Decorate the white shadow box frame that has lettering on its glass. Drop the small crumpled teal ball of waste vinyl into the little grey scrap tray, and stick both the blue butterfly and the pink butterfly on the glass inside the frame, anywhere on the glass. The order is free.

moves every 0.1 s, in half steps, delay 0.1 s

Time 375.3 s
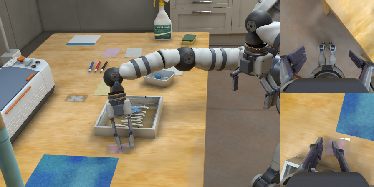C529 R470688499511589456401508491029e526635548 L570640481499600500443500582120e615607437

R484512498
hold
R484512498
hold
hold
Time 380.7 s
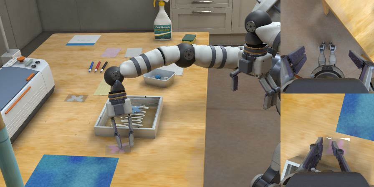C529 R470687499510589456401507491028e527632550 L570640480500600500443500582120e615607437

hold
hold
R493496499
hold
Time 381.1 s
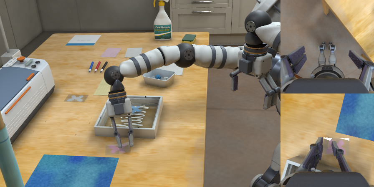C529 R470687499510589456401507491027e527632550 L570640480500600500443500582120e615607437

R493496499
hold
hold
hold
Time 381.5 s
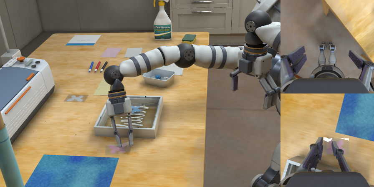C529 R470686499510589456401507491027e527632549 L570640480500600500443500582120e615607437

R493496499
R493494499
R491492499
R491492499
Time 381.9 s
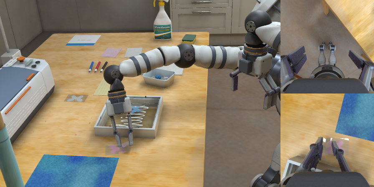C529 R470686499510589456401506491027e527632549 L570640480500600500443500582120e615607437

hold
R493500499
hold
hold
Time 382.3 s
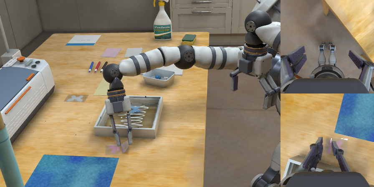C529 R469685499510589456401506491027e527633548 L570640480499600500443500582120e615607437

R493498499
R493496499
R491496499
R491496499
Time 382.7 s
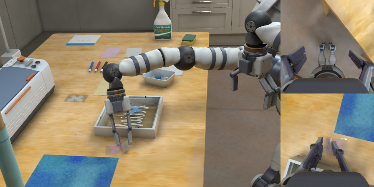C529 R469684499510589456401506491027e527634548 L570640480500600500443500582120e615607437

hold
hold
hold
R491498499e497536484 Le502500499
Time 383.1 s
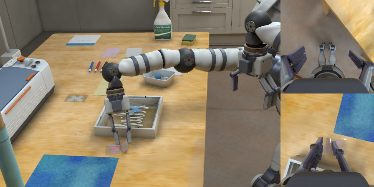C529 R469684499510589455401506491027e527636547 L570640480500600500443500582120e615607437

R491496499e498560470
R493498499500500504500e498542481
R492498497e501500497
R488496497499500507500e500466515
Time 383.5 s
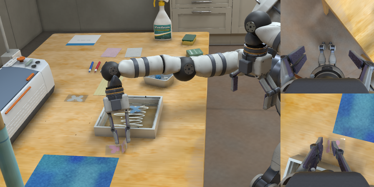C529 R468683499509589456401506491027e526643544 L570640480500600500443500582120e615608437

R490496498499500507500e502452521
R495500498
R495498498498500505500
R493498499499500507500
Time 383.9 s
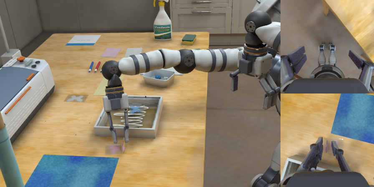C529 R467682499506589455400502491026e527636546 L570640480500600500443500582120e615607437

R495500498499500507500
R495502498501500506500
R496504500501500506500
hold
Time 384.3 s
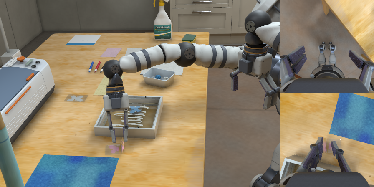C529 R466681499502589455400498491026e527631549 L570640481500600500443500582120e615607437

hold
hold
R497510499498502501500
R497516499499502503500
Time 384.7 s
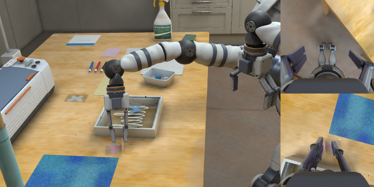C529 R465681499501589455401496491026e528629550 L570640480500600500443500582120e615607437

R498522501499504503500
R497520499
R501512502499504503500
R500512500
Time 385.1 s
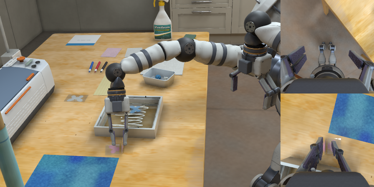C529 R465685499498589454400495493026e528627552 L569640480500600500443500582120e615607437

R500506500
hold
hold
hold
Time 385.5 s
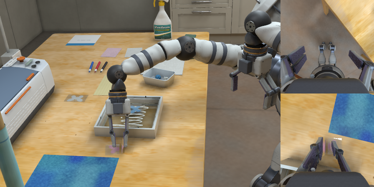C529 R465686499497589454400494494026e528626553 L570640480500600500443500582120e615607437

R502502499500500500486
R502504499500500500481
R504504498
R506504499500500500474
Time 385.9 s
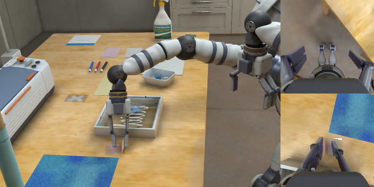C529 R466687499497589454400494494026e528626553 L570640480500600500443500582120e615607437

R508504499
R504502500500500500500
R504502500
hold
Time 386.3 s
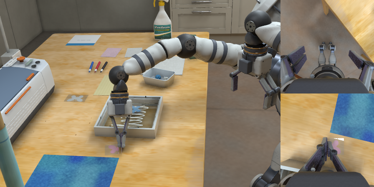C529 R467687499497589454400494494000e529624554 L570640480500600500443500582120e615607437

R502502499
hold
hold
R502496499501500502500
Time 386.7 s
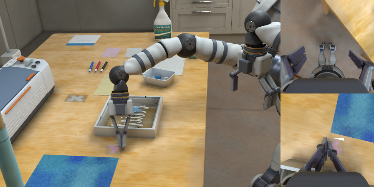C529 R467687499497589454400494494000e529624554 L570640480500600500443500582120e615607437

R500490500500500504500
R497482499500500504500
R494478501501500506500
R493478499499500509500
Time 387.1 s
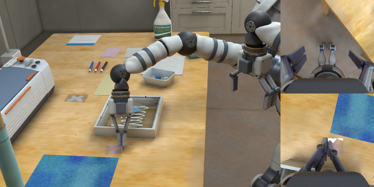C529 R467685499495589454401492494000e529622554 L570640480500600500443500582120e615607437

R491476499499500509500
R491470499498500512500
R493468499499500513500
R494462501500500515500
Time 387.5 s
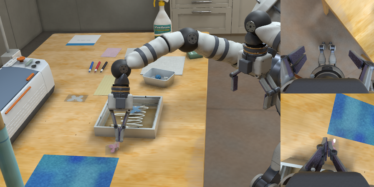C529 R465680499489588454401485494000e531619555 L569640480500600500443500582120e615607437

R496456502500500515500
R501450502499500513500
R504444500499500513500
R509442501500500511500
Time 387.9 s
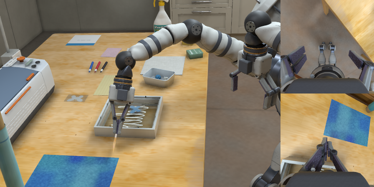C529 R465672499480586454403475494000e535612558 L570640480500600500443500582120e615607437

R513448501501500506500e513478525
R509468501e502494525
R503486501
hold
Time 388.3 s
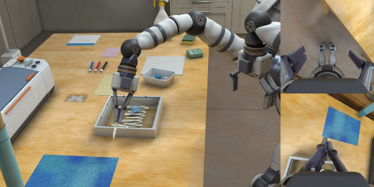C529 R467661499475585454405469494000e538606562 L570640481500600500443500582120e615607437

hold
hold
R503494518499504503500e488516549
R501482539500510504500e482528586
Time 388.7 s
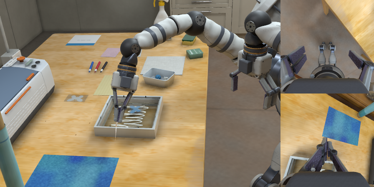C529 R467661499476585454405470494000e538607562 L570640480500600500443500582120e615607437

R501472563498512505500e484538605
R502476577500512504500e490544604
R507492588501512506500e495556606
R509504592502512506500e503560599
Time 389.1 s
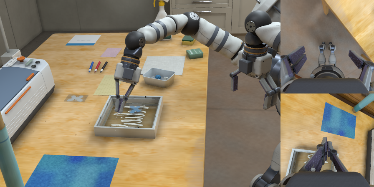C529 R468657510469584455406466502000e535614582 L570640480499600500443499582120e615607437

R507518588502512504500e506558586
R503528579502512504500e510552570
R502542560502512504500e509550553
R500550541502512504500e505546537
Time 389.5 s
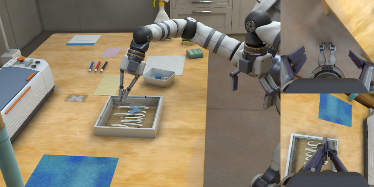C529 R469659528461582458408462510000e537625600 L570640480499600500443499582120e615607437

R498542520501510502500e500532520
R497532508501506502500e499520509
R499520503
hold
